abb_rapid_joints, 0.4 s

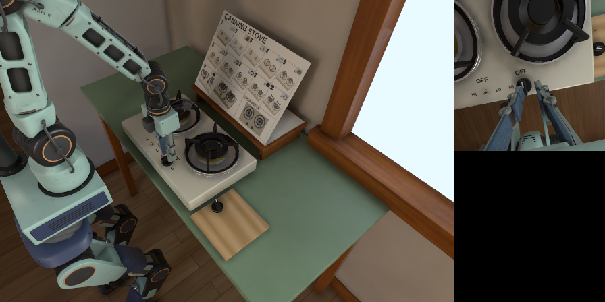R joints -12 4 -27 141 4 35 -20, 310 -68 122, 1 0 -100, 5 -100 0, 26. Torso joints 355. Base. Camera 28 -707 895, 42 51 -75, 78 -62 1
MoveAbsJ [-12.3,3.9,-26.8,141.0,3.6,35.3,-20.2], vmax, fine, tool0;
g_MoveTo 25.9;
Set_torso [355.2];
Set_base [0.0,0.0,0.0];

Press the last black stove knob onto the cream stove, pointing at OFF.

MoveAbsJ [1.8,11.1,-28.0,131.7,8.5,38.7,-65.5], vmax, fine, tool0;
g_MoveTo 23.0;
